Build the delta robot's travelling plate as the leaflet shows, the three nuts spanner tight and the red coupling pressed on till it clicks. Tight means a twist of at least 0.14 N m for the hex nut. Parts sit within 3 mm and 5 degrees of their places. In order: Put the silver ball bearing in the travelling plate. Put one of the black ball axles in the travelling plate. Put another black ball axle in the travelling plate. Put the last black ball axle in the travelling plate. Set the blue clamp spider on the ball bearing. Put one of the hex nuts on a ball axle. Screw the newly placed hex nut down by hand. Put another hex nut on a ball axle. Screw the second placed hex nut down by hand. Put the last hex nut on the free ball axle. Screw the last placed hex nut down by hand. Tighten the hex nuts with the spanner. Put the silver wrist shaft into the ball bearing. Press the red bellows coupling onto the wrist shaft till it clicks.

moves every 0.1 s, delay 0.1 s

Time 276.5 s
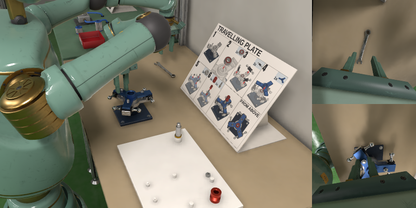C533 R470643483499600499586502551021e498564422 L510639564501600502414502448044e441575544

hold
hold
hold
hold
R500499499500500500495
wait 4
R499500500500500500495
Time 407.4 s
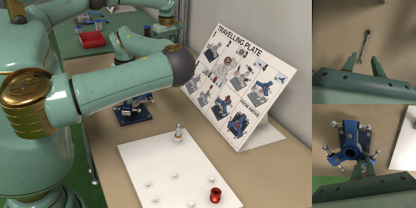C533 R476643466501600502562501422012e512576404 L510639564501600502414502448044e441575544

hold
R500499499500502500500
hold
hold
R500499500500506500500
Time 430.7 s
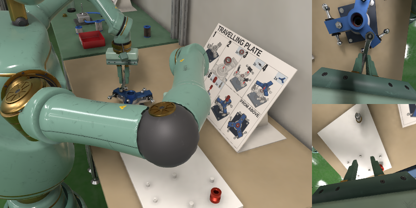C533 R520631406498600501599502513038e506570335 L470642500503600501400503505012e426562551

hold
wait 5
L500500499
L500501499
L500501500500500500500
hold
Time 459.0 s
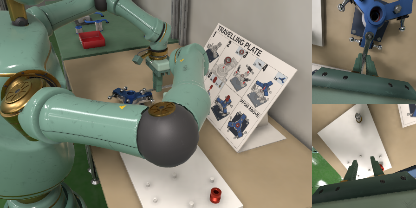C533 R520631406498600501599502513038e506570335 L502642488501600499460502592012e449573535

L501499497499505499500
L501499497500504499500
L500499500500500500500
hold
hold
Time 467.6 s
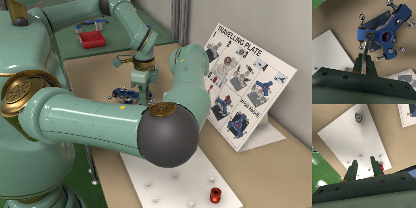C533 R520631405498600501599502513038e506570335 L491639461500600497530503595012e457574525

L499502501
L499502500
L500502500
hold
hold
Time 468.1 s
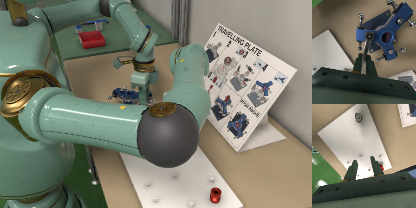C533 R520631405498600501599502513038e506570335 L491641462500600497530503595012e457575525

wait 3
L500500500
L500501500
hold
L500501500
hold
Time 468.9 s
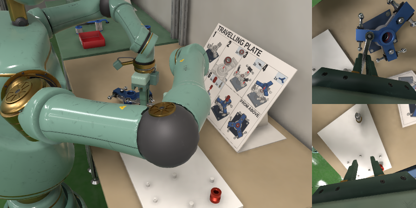C533 R520631405498600501599502513038e506570335 L492642462499600497530503595012e457576525

hold
L500500500
L500501500
hold
L500501500
hold
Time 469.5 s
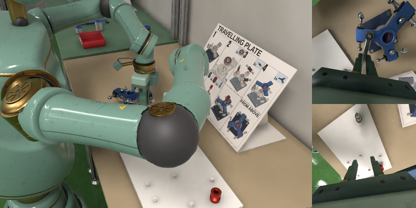C533 R520631405498600501599502513038e506570335 L492642462499600497530503595012e457576525

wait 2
L499499500500501499500
L499499499500502499500
L499500498500504500500
L499500497500505500500
L499499497500506500500
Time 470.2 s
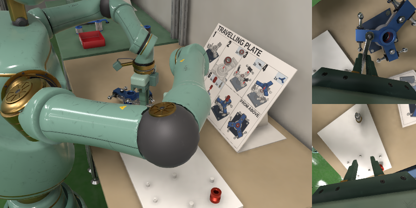C533 R520631405498600501599502513038e506570335 L491642461500600497533503594012e457576525

L499499497500507500500
L498499497500508500500
L498500496500509500500
L498500496500508500500
L499499498500505499500
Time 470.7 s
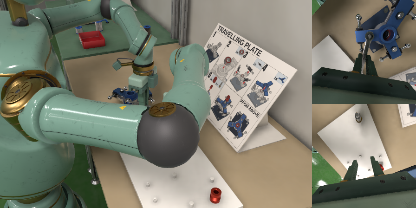C533 R520631405498600501599502513038e506570335 L491642460499600498544502590012e458577524

L499499498499504499500
L499500499499503500500
L499500499500503500500
L499500499500503500500
L499500498500504500500
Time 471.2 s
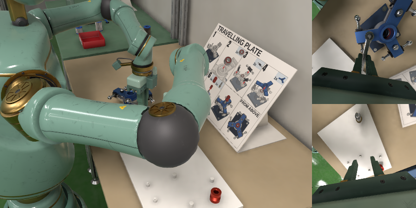C533 R520631405498600501599502513038e506570335 L490642459499600497550503587012e458578524

L499500498500504500500
L499500499500503500500
L499500499500503500500
L499500498500504500500
L499500498500504500500
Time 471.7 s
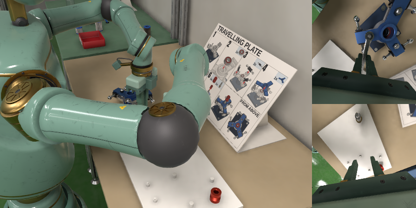C533 R520631405498600501599502513038e506570335 L490642458499600498553503584012e459578523

L499500499500503500500
L499500499500503500500
L499500498500504500500
L498499498500504499500
L498499498500504499500
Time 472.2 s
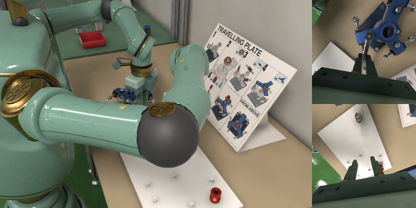C533 R520631405498600501599502513038e506570335 L489642457499600498558503582012e459578523

L499500499500503500500
L498500498500504501500
L497500497500507500500
L497500497500508500500
L498500498500506500500
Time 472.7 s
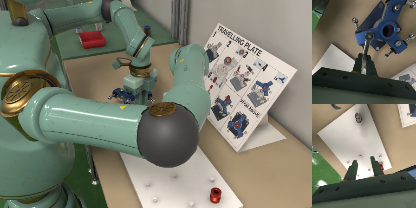C533 R520631405498600501599502513038e506570335 L489642457499600498563502578012e459579523

L498500498500504500500
L498500498500504500500
L498500498500504500500
L498500498500504500500
L498500499500504500500
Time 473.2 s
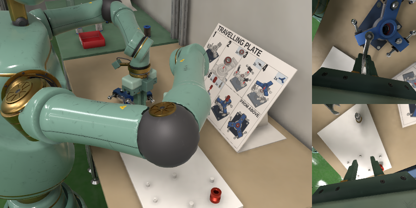C533 R520631405498600501599502513038e506570335 L488642456499600498568502573012e459579522

hold
L498500499500503500500
L499499500500500500500
hold
hold
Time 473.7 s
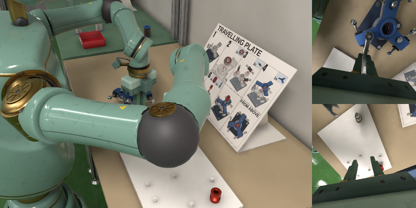C533 R520631405498600501599502513038e506570335 L488642456499600498570502571012e459579522

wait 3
L499499500500501500500
L499499499500502500500
L498499499500503500500
L498499499500504500500
hold
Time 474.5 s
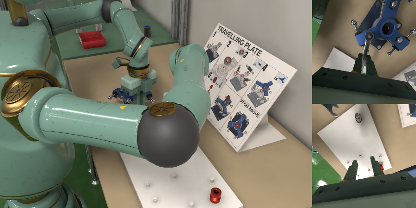C533 R520631406498600501599502513038e506570335 L488642455499600498571502571012e459579522

hold
L499499500500500500500
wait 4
L500499500500499500500
L500500501500497501500
L501500502500495501500
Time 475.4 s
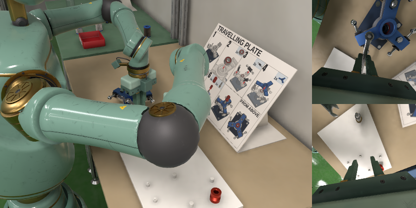C533 R520631405498600501599502513038e506570335 L488642455499600497570502571012e459579523

L501499502500495500500
L501497502500496499500
L501495501500497500500
L500493501
L499492500
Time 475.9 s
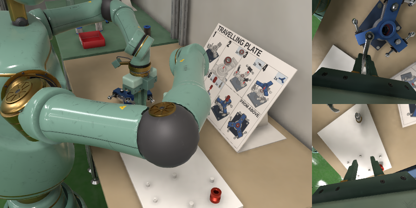C533 R520631405498600501599502513038e506570335 L488641456499600497565503576012e459578523

L499490500
L500489500
L500493500
hold
L499499500
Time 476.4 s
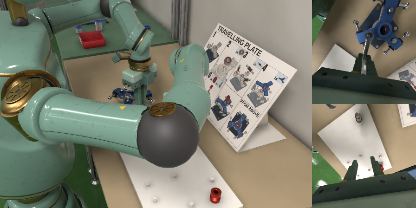C533 R520631405498600501599502513038e506570335 L488637456499600497565503576012e459575523

hold
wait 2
L500497502500497499500
L500495505500494499500
L500494510500490500500
L500493513500487500500
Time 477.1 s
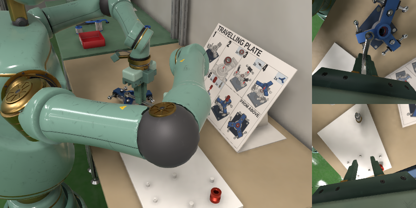C533 R520631405498600501599502513038e506570335 L489636459500600497558502581012e457573524

L500492515500484500500
L500492516500483500500
L500494517500482500500
L500496518501482500500
L500498518501482500500
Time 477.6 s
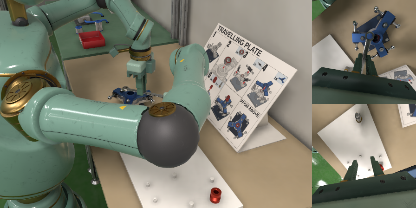C533 R520631405498600501599502513038e506570335 L489633468501600498530502595012e452568530

L499499518500482500500
L499499519500482500500
L499499520500482500500
L500499518500483500500
L500500518500483500500e490500511
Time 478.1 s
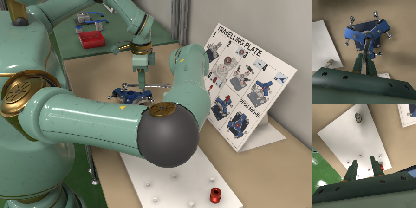C533 R520631405498600501599502513038e506570335 L489632477501600498501502600012e448565535

L500500518500482500500
L500499518501482500500
L500499518501482500500
L499499518500482499500
L499499519500482499500
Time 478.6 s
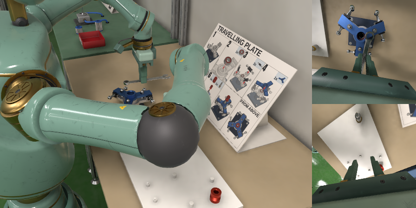C533 R520631405498600501599502513038e506570335 L489633487502600499468502595012e443564539

L500499519500483500500
L500499517500483500500
L500500518500482500500
R499500502 L502500521501482500500
R499500506 L503501524500482500500
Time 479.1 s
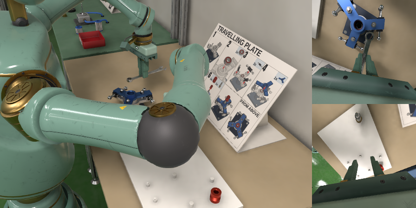C533 R520631406498600501599502513038e506570336 L490633498502600500436502577012e436562544

R500500509 L505502526500482500500
R499500512 L507503528500482500500
R499500514 L508502529501482500500
R499501515 L508502528501482500500
R499501515 L507502528500482499500
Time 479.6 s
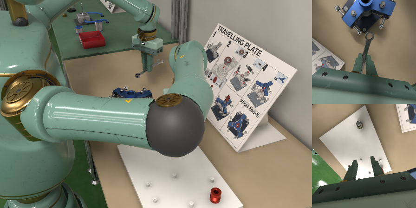C533 R520631411498600501599502513038e509569340 L493634512502600500416501555012e432563547

R499501515 L507503529500482499500
R499500515 L507503529500483500500
R499501515 L507502528501483500500
R499501515 L507502528501482500500
R499501516 L508502529501482500500
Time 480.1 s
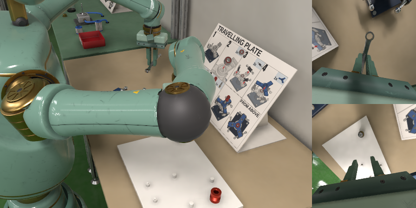C533 R520632419498600501599502513038e512569348 L497636527502600501403502525012e430564549

R499501516 L507504529500482499500
R499502515 L507504528500482499500
R499501515 L507503528501482500500
R499501515 L508502528501483500500
R499503514 L509504527501483499500
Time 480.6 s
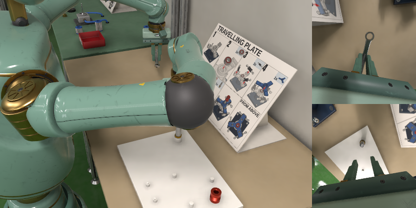C533 R519633429498600501599502513038e515569358 L501638544501600502401501489012e431567549

R498505513 L510508528500482499500e508513499
R498506511 L514516528500483500500
R499508509 L517525527500485500500
R500510507 L517529524501487500500
R499510506 L515528520501488499500
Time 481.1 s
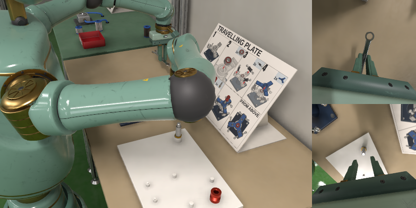C533 R519637434498600501599502513038e516570363 L508647557500600501407501462012e437574547

R499509505 L511526514501492499500
R499508503 L506523507
R499506502 L503519502
R499504501 L500514500
R499502501500500499500 L500507500
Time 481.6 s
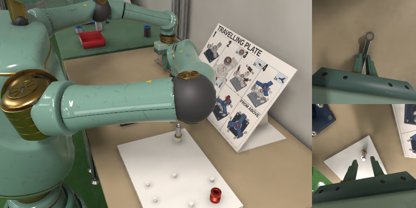C533 R519641436498600501599502513038e517573366 L512659563501600502411502453012e445586542

hold
L500499499
hold
R500499499500500500495
R500502499 L499500500
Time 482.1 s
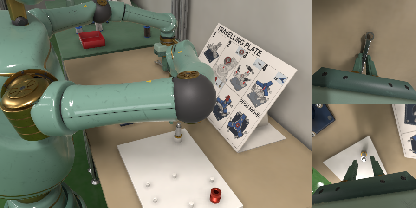C533 R519642436499600501599501513035e517573366 L512660563501600502411502454012e445587542

R500506499 L499501500
R499509499 L499502500
R499510499 L500502500
R499511499 L500502499
R499511499 L500501499
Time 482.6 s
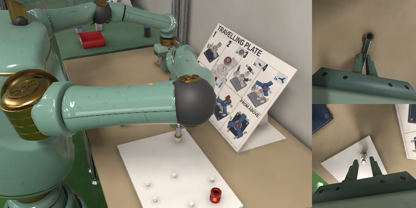C533 R519646436498600501599502513033e518576366 L512662563501600502411502454012e445588541

R499509499
R499506499 L499500500
R499504500
R499502500 L499500500
L500500500
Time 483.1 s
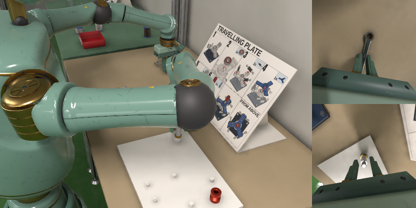C533 R519650436498600501599501513033e518577366 L512662563501600502411502454012e445588541

R500500500
hold
hold
R499499499501500500491 L499499500500499500526
hold
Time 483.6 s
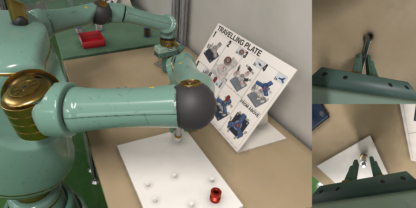C533 R519650436498600501599501513031e518578366 L512662563501600502411502454015e445588541

R499499500500500500491
hold
R500500500500500500493
hold
R500500500500500500493
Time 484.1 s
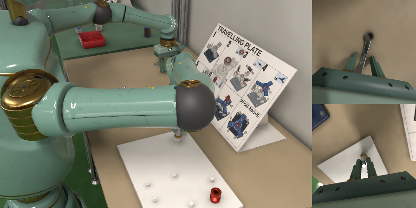C533 R519650436498600501599502513016e518578366 L512662563501600502412502453038e445588541

hold
hold
R500494499 L500497499500500500504
R500487499 L500493499
R499479500 L499487499
R499475500 L499484500
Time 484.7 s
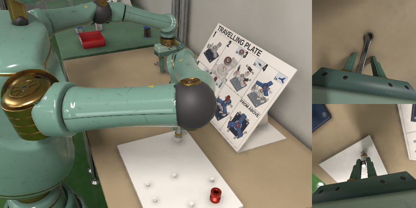C533 R519645436498600501599502513016e518575366 L512660562501600502412502453042e445586542

R498470501 L499482500
R497467503 L498481500500501500504
R493468507 L496480500
R488472511 L493481500500502500508
R484477515 L491483499500504500500
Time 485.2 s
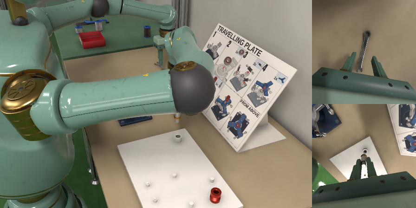C533 R517631438498600501599501513016e516568366 L511651563501600502411502454054e443582543

R482481518 L488485499500506500509
R480487520500501499500 L486486499500506500500
R477494521 L485486499500506500508
R476498523500500500500 L484486499500507500500
R475499524 L484486499499507500508
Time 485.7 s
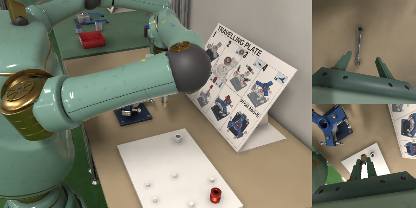C533 R507624448499600501599501512016e515563376 L504643562502600503407503464071e435576549

R475499524 L484487500499507500500
R475499524 L484487500500506500508
R475499524 L484486499500506500500
R475500524 L484486499500507501509
R475500524 L484486499500507501500
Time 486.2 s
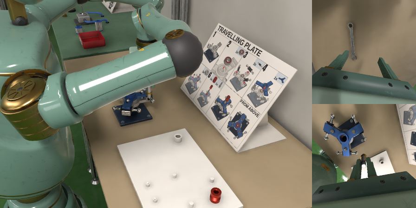C533 R492624462499600501599501512016e513563395 L495636562502600502403503477096e423571554

R476499523 L485487499500506500507
R477501521 L485487499499506500500
R479503519 L486488499499506500504
R483506515 L488490499500505500500
R488507512 L491491499500504500503
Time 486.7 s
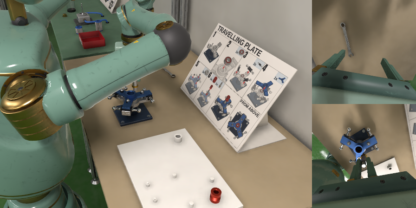C533 R482625473499600501599501512016e509564406 L489630562503600502401503487107e417569557

R491507508 L493493499500503501500
R494505506 L495495499500502501500
R497503503
hold
hold
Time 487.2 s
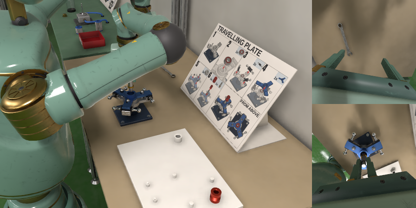C533 R478628476499600501599501512016e507566411 L486628562502600502400503491110e413568558

hold
R499502499
R499505499
R499507499
R499507500
R500507500
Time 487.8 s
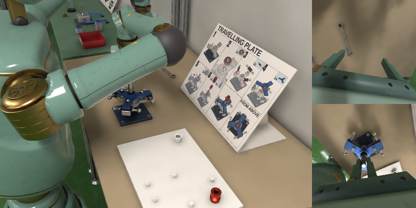C533 R478631476499600501599501512016e507567411 L486628562502600502400502491110e413568558

R500506500
R500505499
R499503499500500501500
R499501500
hold
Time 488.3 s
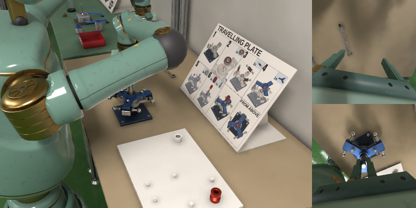C533 R478634476498600501599502512016e508569411 L486628562502600502400502491110e413568558

hold
hold
R500500499
hold
R500501499
R499501500
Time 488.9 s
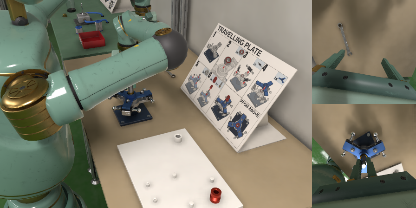C533 R478634476498600501599502512016e508570411 L486628562502600502400502491110e413568558

R499501500
R499501500
R500501499
R500501499
R500501500
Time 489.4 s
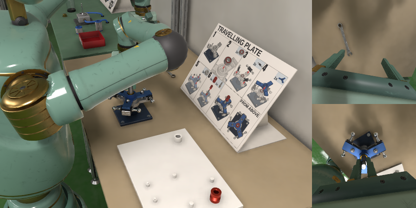C533 R478635476498600501599502512016e508570412 L486628562502600502400502491110e413568558

R499501500
R499502500
R500503500
R500502500
R500502500
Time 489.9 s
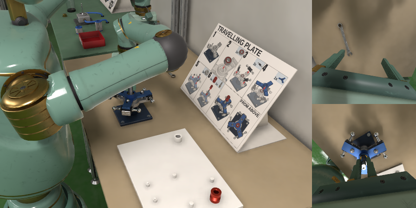C533 R478637476498600501599502512016e508571412 L486628561502600502400502491110e413568558

R500502500
R500503500
R500502500
R500502500
R500501500
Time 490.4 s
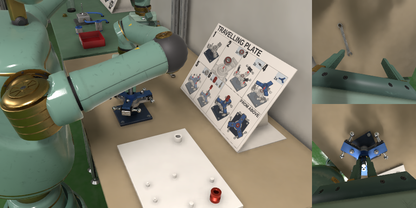C533 R478638476498600501599502512016e508572412 L486628561502600502400502491110e413568558

R500501500
R500501500
R500501500
R500501500
R500501500
R500499500
hold
